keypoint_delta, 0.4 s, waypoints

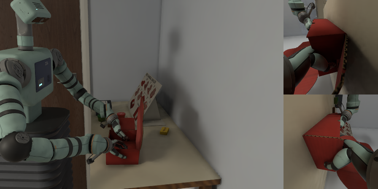R -60 564 955, 72 68 12, 1 -19 98, 29, tips 10 21 103, 17 60 104, 4 66 104. L -62 588 1160, 72 70 -1, -12 13 98, 0, tips 11 -35 103, 17 -44 105, 5 -45 105. Base. Camera 610, 1 28 96, 100 -3 0

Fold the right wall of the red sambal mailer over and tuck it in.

R499514498500495521497510463t506524493i500482496m500486499 L497510502506494500506494500t506473484i499522487m500510494 B500500500
